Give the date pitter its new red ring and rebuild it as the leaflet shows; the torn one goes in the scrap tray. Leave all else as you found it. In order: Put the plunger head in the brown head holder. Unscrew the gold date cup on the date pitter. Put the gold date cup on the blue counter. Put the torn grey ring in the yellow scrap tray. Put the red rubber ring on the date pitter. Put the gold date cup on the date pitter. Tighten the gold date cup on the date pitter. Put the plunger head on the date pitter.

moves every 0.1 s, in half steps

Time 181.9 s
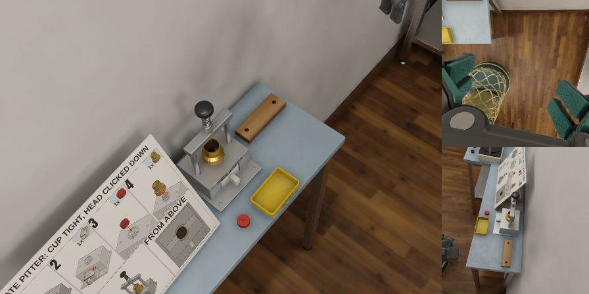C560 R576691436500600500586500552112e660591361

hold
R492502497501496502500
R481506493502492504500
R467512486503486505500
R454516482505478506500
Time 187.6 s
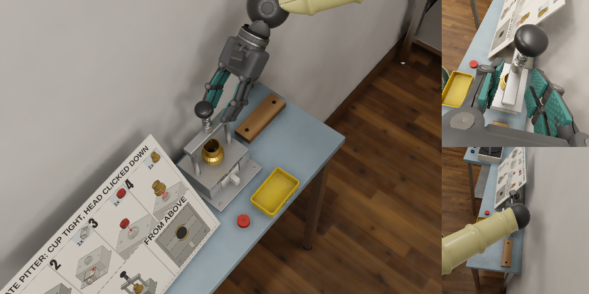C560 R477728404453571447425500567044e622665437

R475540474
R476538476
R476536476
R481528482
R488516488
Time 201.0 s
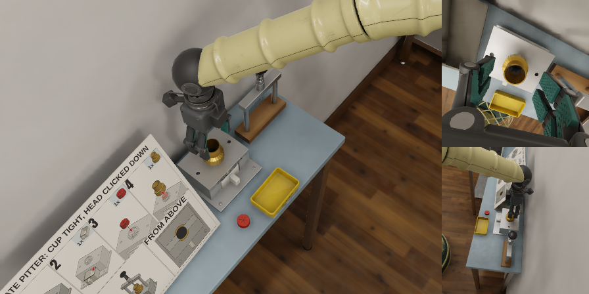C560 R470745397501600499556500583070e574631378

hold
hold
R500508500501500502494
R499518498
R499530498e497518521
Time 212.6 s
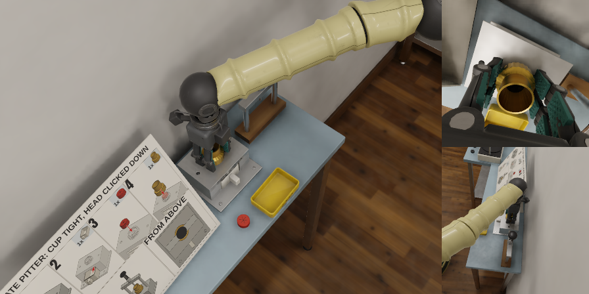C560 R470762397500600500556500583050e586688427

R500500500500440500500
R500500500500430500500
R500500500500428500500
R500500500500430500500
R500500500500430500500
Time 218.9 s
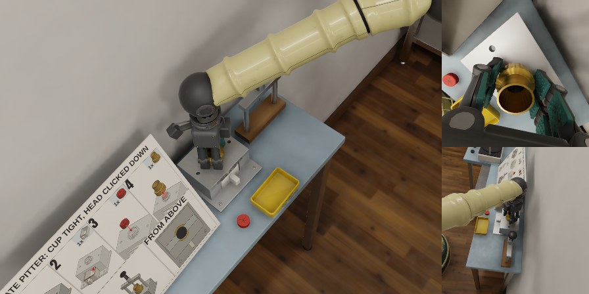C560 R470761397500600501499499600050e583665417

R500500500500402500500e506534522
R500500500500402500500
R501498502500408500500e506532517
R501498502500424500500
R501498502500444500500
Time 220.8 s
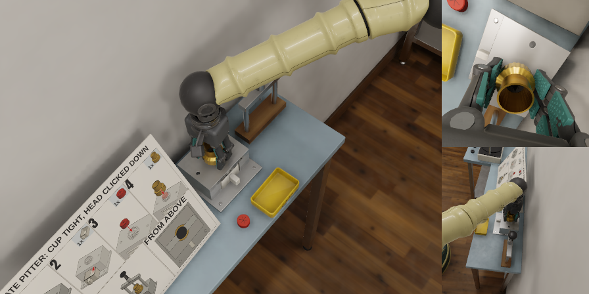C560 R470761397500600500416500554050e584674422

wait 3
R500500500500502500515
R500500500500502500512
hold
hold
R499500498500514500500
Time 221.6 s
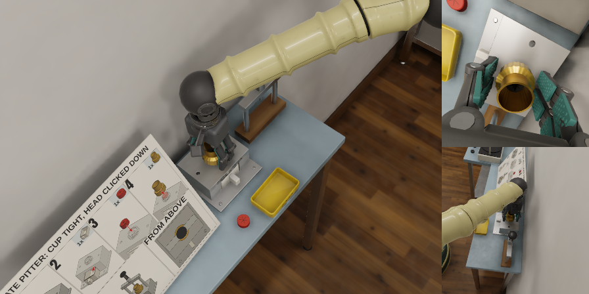C560 R470761397500600500416500554062e584674422

R499498498500536500500
R500498500502562499500e495480489
R500498500502582499500
R500500500500594500500e493470481
R500498500500598500500
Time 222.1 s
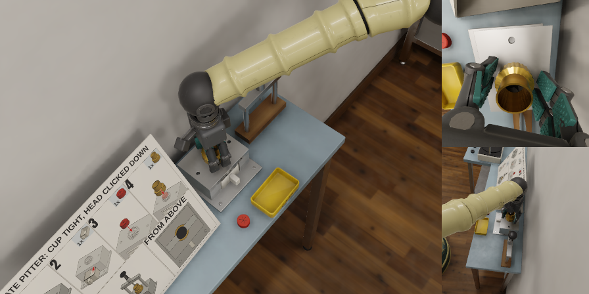C560 R470761397500600501462499593062e583668419

R500498500500598500500e494468477
R499498498500596500500
R500498500500596500500e493468475
R500498500500598500500
R501498497500598500500e491466471
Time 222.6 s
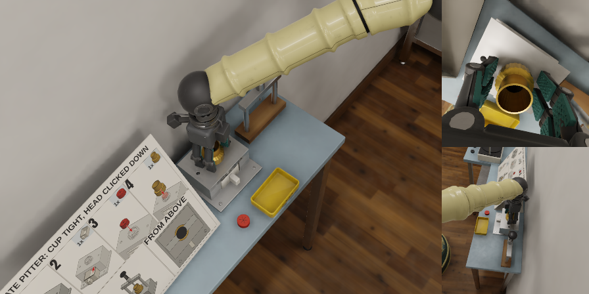C560 R470761397501600500552499586062e581659411

R501498497500596500500
R502500499500596500500e489466467
R500500500500598500500
R500500500500586500500e489470467
R499498498500566500500
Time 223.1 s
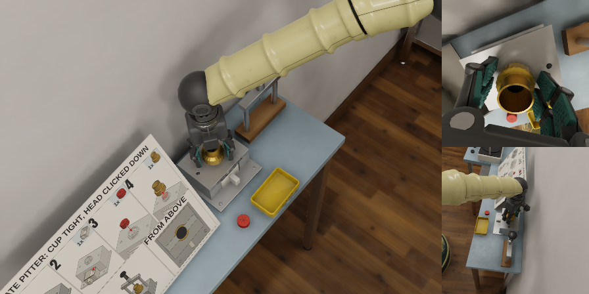C560 R470761397501600500599499513062e577650402

R500500500500540500500
R500500500500518500500
hold
hold
R500498500500498500482
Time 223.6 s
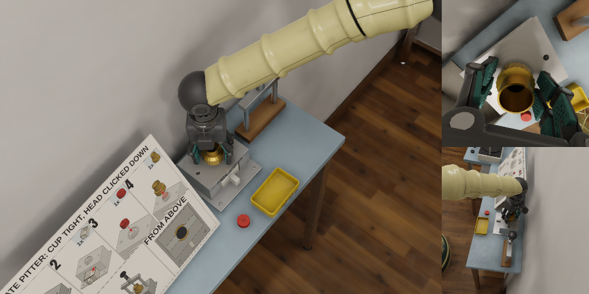C560 R470761397501600500600499494062e576648399

hold
R500500500
hold
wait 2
R500500500501496502500
R500500500501476502500
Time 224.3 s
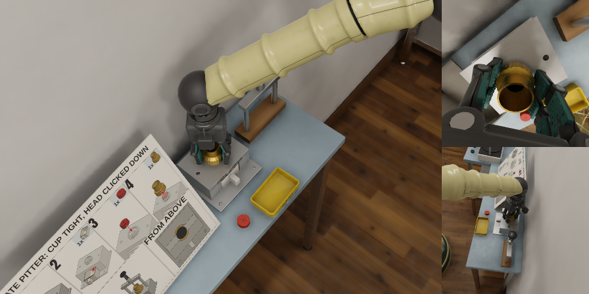C560 R470761397501600500600499496049e577648399

R500500500500450500500e509522524
R500500500500426500500
R500502500500410500500e514536540
R500502500500404500500
R500502500498402501500e514540540
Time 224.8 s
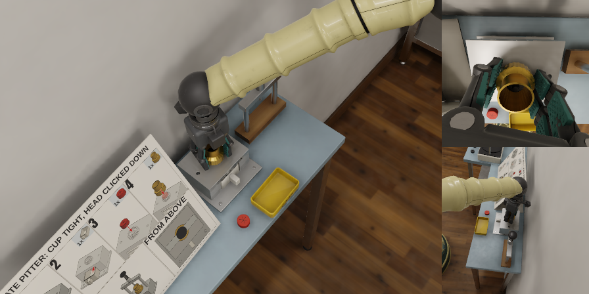C560 R470761397500600501579499561049e580655407

R500502500497402499500
R501502502500404500500e511540534
R501502502500404500500
R501502502500402500500e509538529
R500502500500402500500
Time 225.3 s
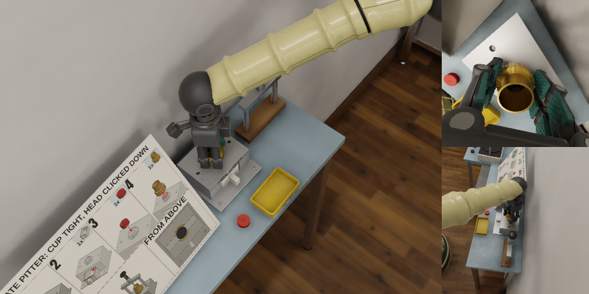C560 R470761397500600501499499600049e583664416

R500502500500402500500e507536525
R500502500500402500500
R501502502500406500500e505534520
R501502502500422500500
R500502500500444500500
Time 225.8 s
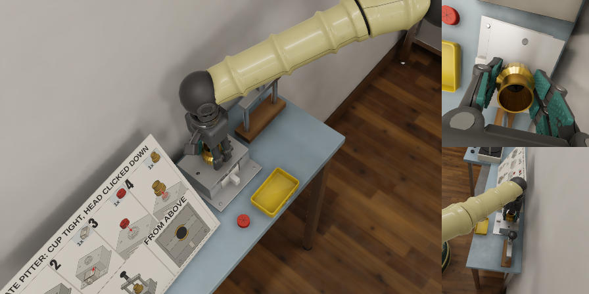C560 R470760397500600500424499565049e584673421

R500504500500470500500
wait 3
R500502500
R500500500
R500498500
hold
R501496502e502504504
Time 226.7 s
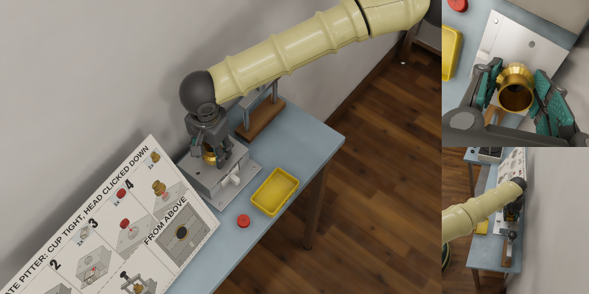C560 R470760397500600500416499554049e584673422

R501494502
R500500500
hold
hold
hold
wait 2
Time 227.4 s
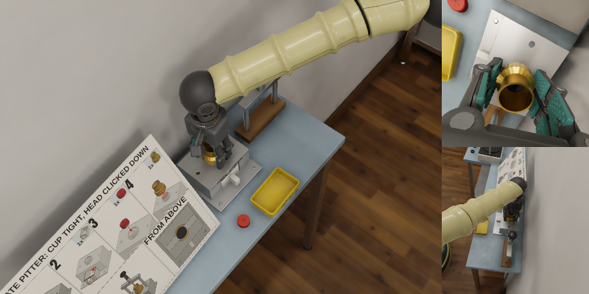C560 R470760397500600500416499554049e585674422

R500500500500500500514
R501500502500500500512
R501502502500504500500
R502502499500524500500
R501500497500548500500
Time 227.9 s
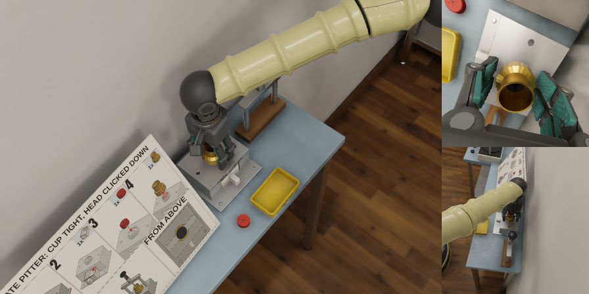C560 R470761397500600500420500561062e585673422

R499498498500572500500e493476485
R498498501500590500500
R498502501500598500500e493472479
R500500500500598500500
R501500497500596500500e492470477
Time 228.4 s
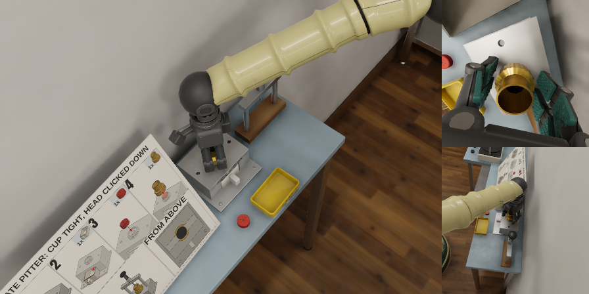C560 R470761397500600500489500599062e583665416

R500498500500598500500
R500502500500598500500e490468474
R500500500500598500500
R502500499500596500500e490466469
R500498500500596500500
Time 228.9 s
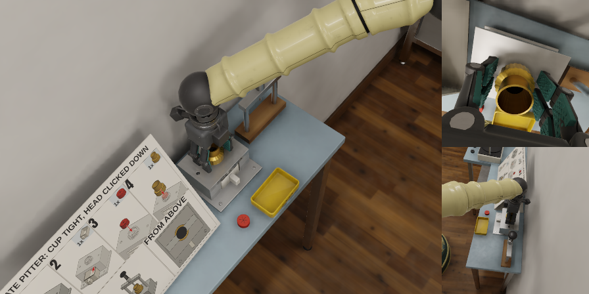C560 R470761397500600500566500575062e580656409

R500500500500596500500e488466464
R500498500500594500500
R500498500500578500500
R500498500500554500500e493484479
R500500500500528500500
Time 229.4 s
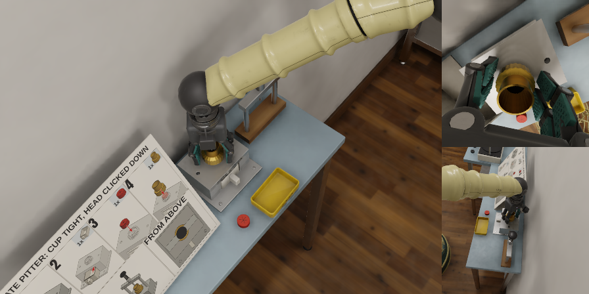C560 R470761397500600500600500499062e577648400

R500500500500508500500
hold
hold
hold
hold
R502500499500500500482
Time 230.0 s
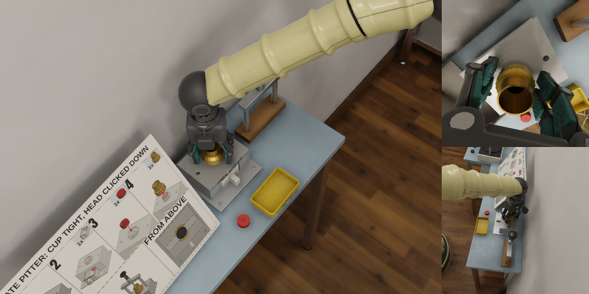C560 R470761397500600500600500495062e577648399

hold
hold
hold
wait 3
R500498500
R500498500500486500500
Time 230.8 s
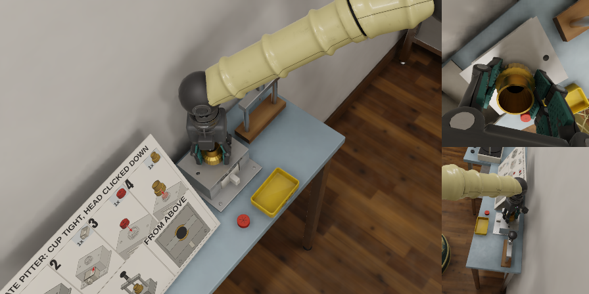C560 R470761397500600500600500496050e577648399

R500498500500462500500
R500498500500438500500e512524530
R500498500500418500500
R501500502500406500500e514536540
R501498502500404500500
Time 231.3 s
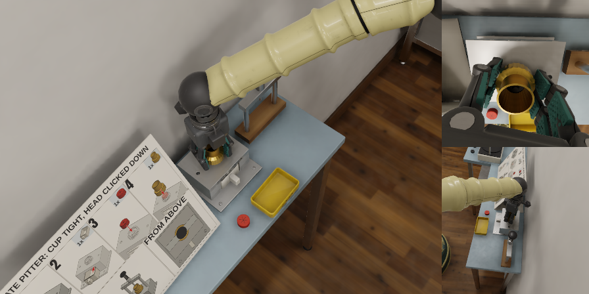C560 R470761397500600501584500554050e579654406

R503498501499404498500e513538538
R503498501499404498500
R501498502500404500500e511538533
R501498502500402500500
R501498502498402501500e508536527
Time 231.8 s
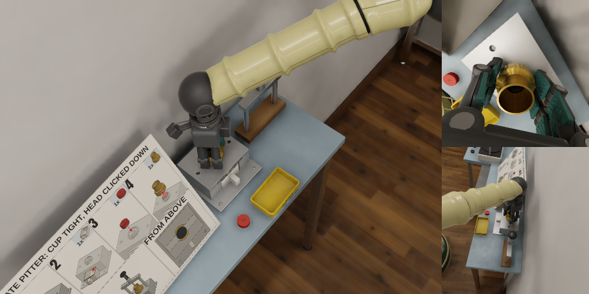C560 R470761397500600501499499600050e582663415

R501498502500404500500
R501498502500404500500e506536523
R501498502500402500500
R501498502500414500500e504530518
R501498502500434500500
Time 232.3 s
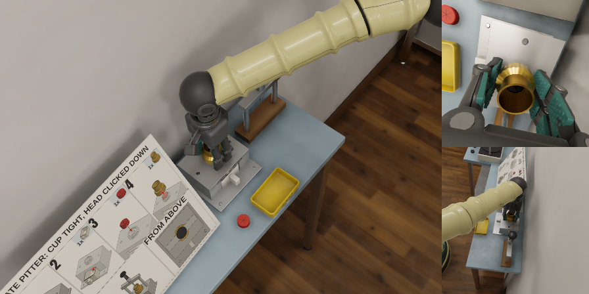C560 R470761397500600501424499565050e584672421

R501498502499458498500
R501496502
R501496502500496500500
hold
hold
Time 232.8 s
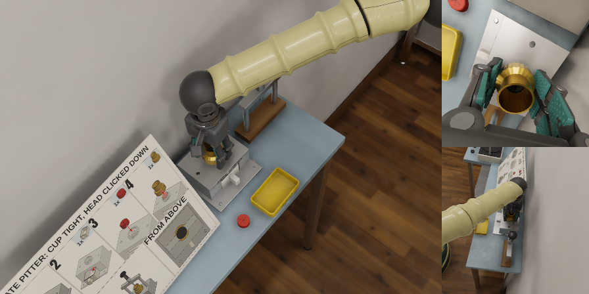C560 R470761397500600500416500554050e585674422

R500498500500502500515
R498500501500506500512
R498500501500526500500e497496497
R499502498502550499500
R501500497500572500500e496478486
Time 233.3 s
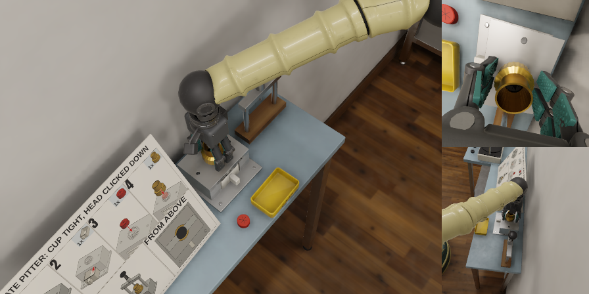C560 R470761397500600501433499574062e584672421

R501498497500588500500
R503498501500596500500e495470480
R500498500500598500500
R499500498500598500500e493470479
R499498498500596500500
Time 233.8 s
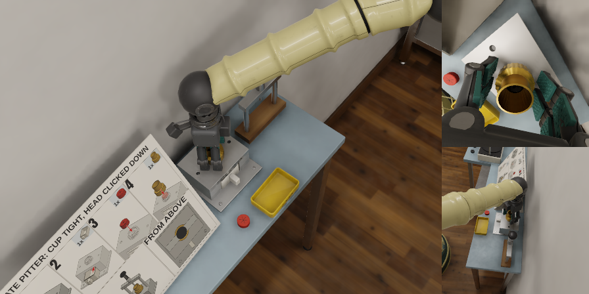C560 R470760397500600500517500599062e582664415

R500500500500598500500e491466476
R502500499500596500500
R502500499500596500500e490466469
R500498500500596500500
R500498500500598500500e488466464
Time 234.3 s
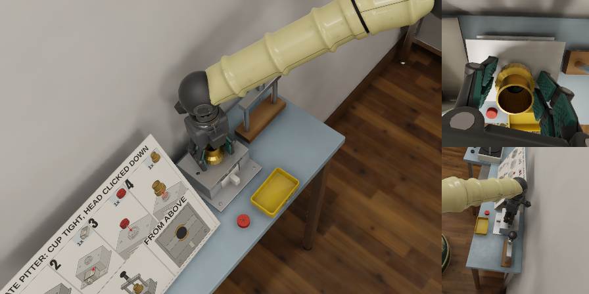C560 R470761397500600500589500546062e579654407

R499498498500594500500
R500500500500576500500
R500500500500554500500e493484479
R500498500500530500500
hold
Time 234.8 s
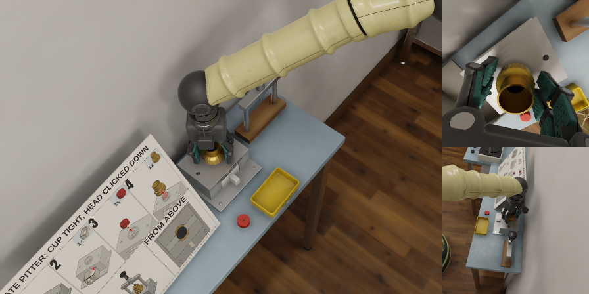C560 R470761397500600500600500495062e577648400

R500500500
hold
R500500500500500500482
hold
hold
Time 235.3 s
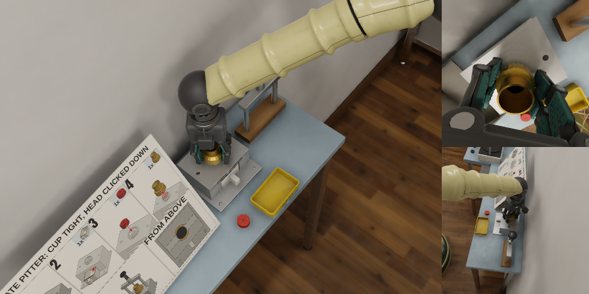C560 R470761397501600500600499495050e577648400

hold
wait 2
R502500499500496500500
R502500499500474500500
R500500500500450500500
R502500499500428500500e513528534
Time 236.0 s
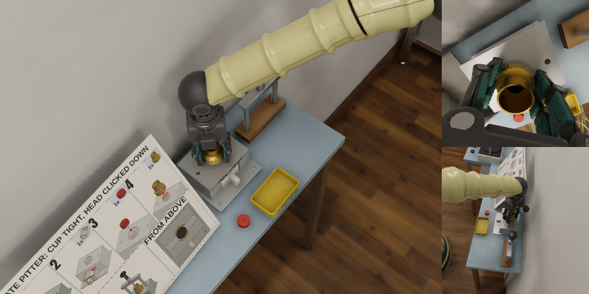C560 R470761397501600500599499514050e578649402

R502498499500410500500
R502500499498402501500e515538542
R503500501498402501500
R501500502500404500500e512540536
R500500500500404500500
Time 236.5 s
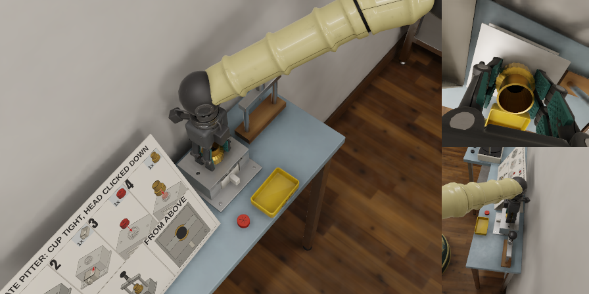C560 R470760397500600501551499586050e581659412

R502500499499404498500e510538531
R502498499499402498500
R502498499500404500500e508536527
R501500502500402500500
R501500502500402500500e506534522
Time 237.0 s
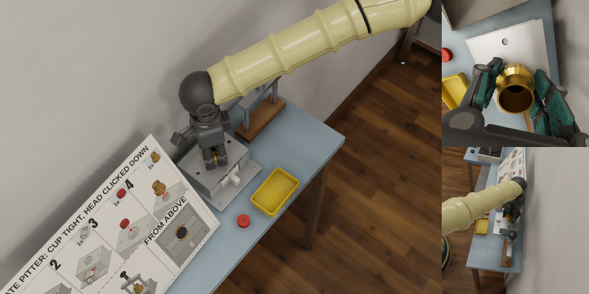C560 R470760397500600501463499593050e583668419

R500500500500406500500
R500500500500424500500e505526515
R500498500500446500500
R501496502500470500500
hold
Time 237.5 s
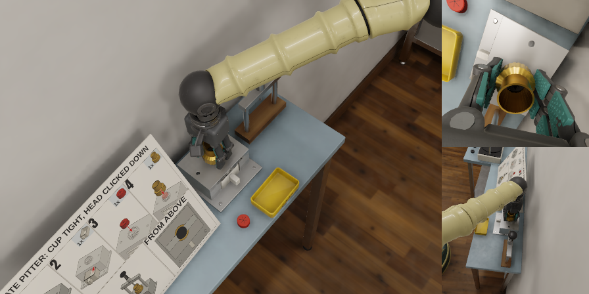C560 R470760397500600501416499554050e585674422

R501494502
hold
hold
R500498500500500500515
R500500500500504500512
R500500500500526500500e498498496
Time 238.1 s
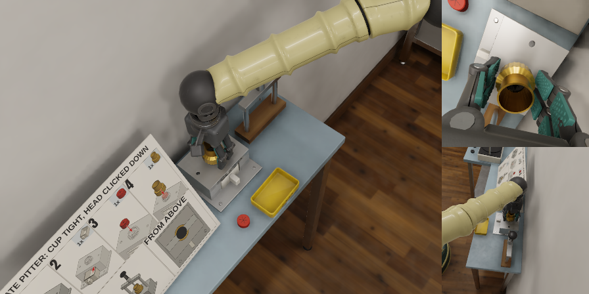C560 R470760397500600501416499554056e585673422

R499500498500550500500
R499500498500574500500e494478487
R500496500500590500500
R500498500500596500500e493470481
R500500500500598500500
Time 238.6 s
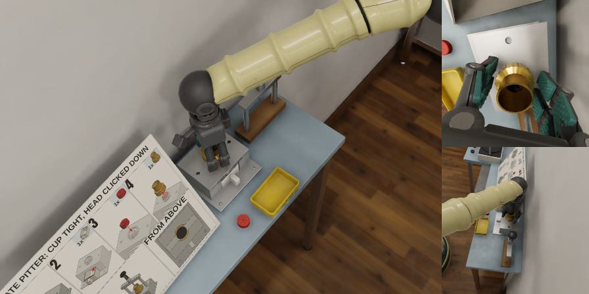C560 R470760397500600501471499596062e583667418

R500500500500598500500e492468477
R500498500500596500500
R500500500500596500500e493468475
R500500500500596500500
R501500497500598500500e490466469
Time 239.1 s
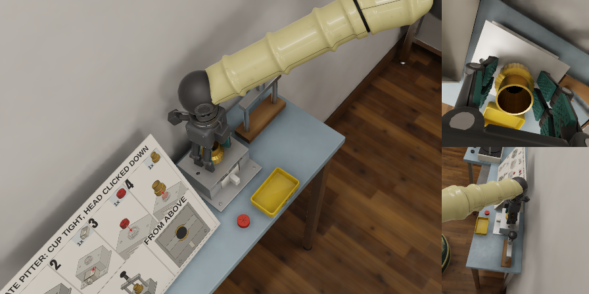C560 R470761397500600500559499581062e581658411

R502498499500596500500
R502500499500596500500e489466466
R500500500500592500500
R498500501500578500500
R499498498500554500500e493484479
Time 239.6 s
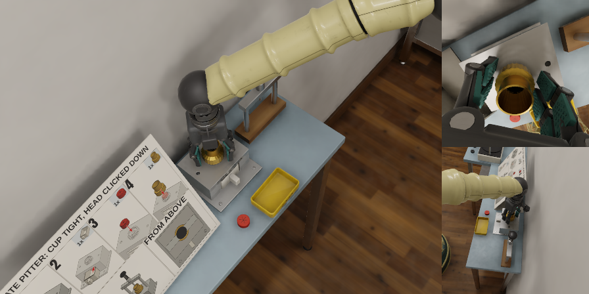C560 R470761397501600500599499514062e577649401

R500498500500530500500
hold
hold
hold
R500500500500500500482
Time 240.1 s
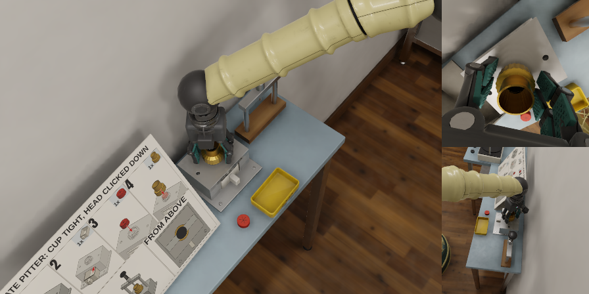C560 R470760397501600500600499495062e577648400

R502500499
hold
hold
hold
hold
R499500498500486500500
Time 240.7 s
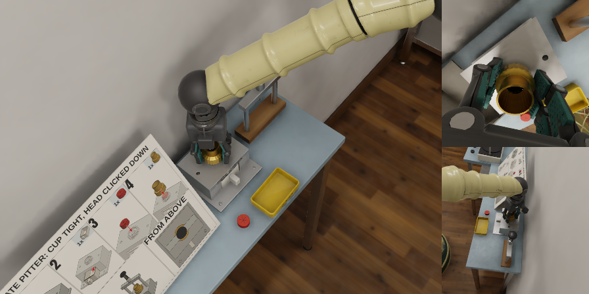C560 R470760397500600500600500495050e577648400

R499500498500462500500
R499500498500438500500e511524528
R499500498500418500500
R499498498499406498500e512536541
R499498498499402498500
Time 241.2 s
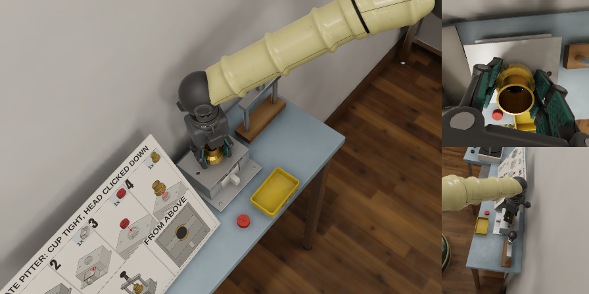C560 R470760397500600501585499553050e580654407

R499498498497402499500e512538536
R500498500498402501500
R500498500500404500500e512538530
R500498500500402500500
R500498500500402500500e508536527
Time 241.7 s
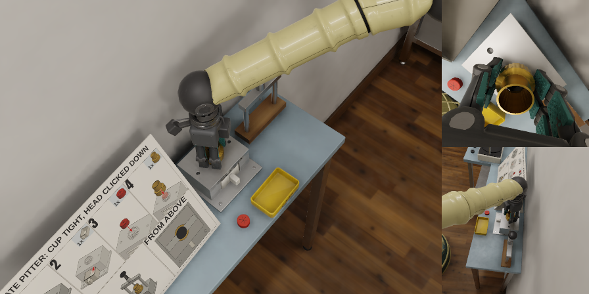C560 R470760397500600500509500600049e582664415

R500496500500402500500
R500496500500402500500e508534523
R500496500500404500500
R501496502500414500500e506528517
R501498502500434500500
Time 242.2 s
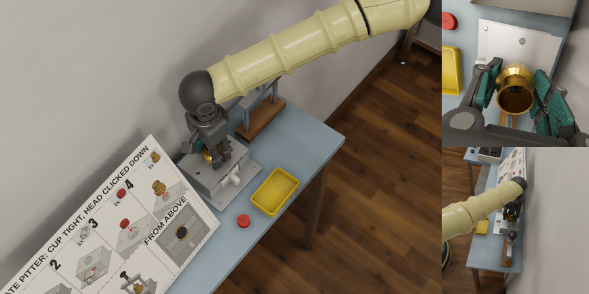C560 R470760397500600500428500569049e584673421

R500496500500458500500
R500494500500482500500
hold
R500494500500500500500
hold
hold
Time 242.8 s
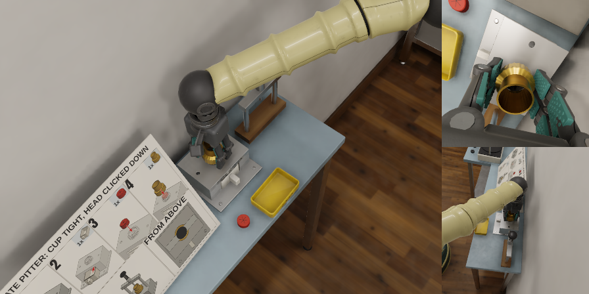C560 R470760397500600500416500554049e584674422

R501496502500500500515
R501498502500504500512
R501498502500526500500e499496498
R500502500500550500500
R499502498500574500500e496480486
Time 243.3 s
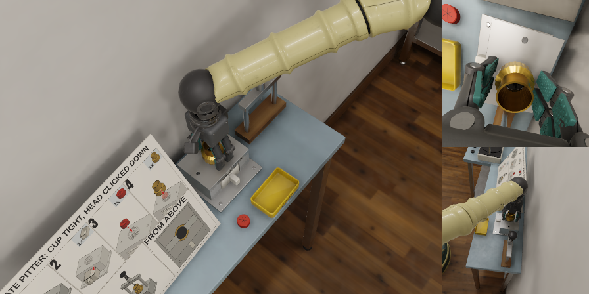C560 R470760398500600500432500574062e584673421

R499500498500590500500
R502500499500596500500e493470481
R500498500500598500500
R499500498500598500500e492468477
R499500498500596500500
